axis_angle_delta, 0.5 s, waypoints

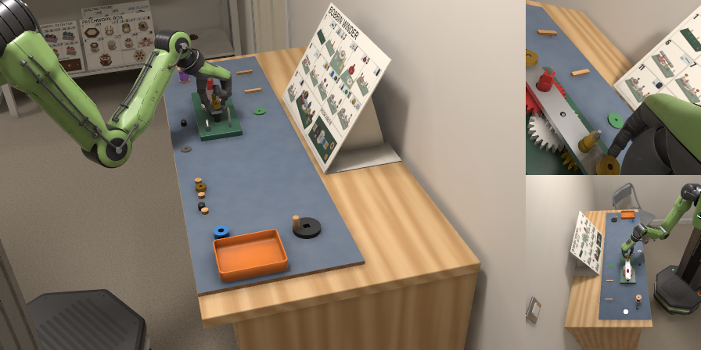R 540 -216 78, -1 -1 -100, 98 -21 -1, 16, tips 15 25 125, 16 67 126, 7 45 69, -10 41 62. Base. Camera -373 -1304 780, 58 60 -55, 68 -73 -6

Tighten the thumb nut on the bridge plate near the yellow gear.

position: 0.0 0.0 0.0; gripper: 0.0; thumb: -0.9 1.4 -0.1; index: 1.0 -1.5 -0.2; middle: 0.0 0.0 -0.1; ring: 0.0 0.0 0.0
base: 0.0 0.0 0.0
